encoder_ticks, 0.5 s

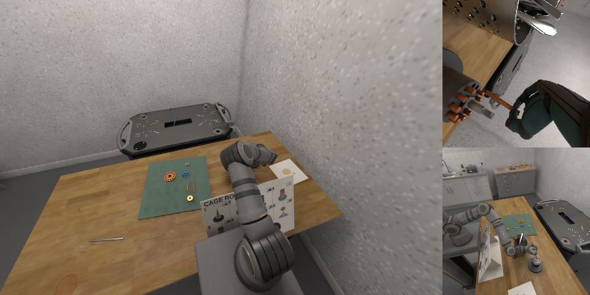R joints -4 66 -49 96 -34 -68 -20, 607 -249 176, 74 -53 -42, 59 81 2, 0, tips 15 31 90, 16 46 91, 6 37 52. Torso joints 593. Base. Camera 18 134 817, 67 -21 -71, -30 -95 0
2007,2795,1495,3137,1663,1272,1823,0,15,31,90,16,46,91,6,37,52,593,0,0,2048

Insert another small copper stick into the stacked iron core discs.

2020,2822,1511,3122,1681,1268,1807,0,16,36,88,17,41,88,6,37,52,593,0,0,2048
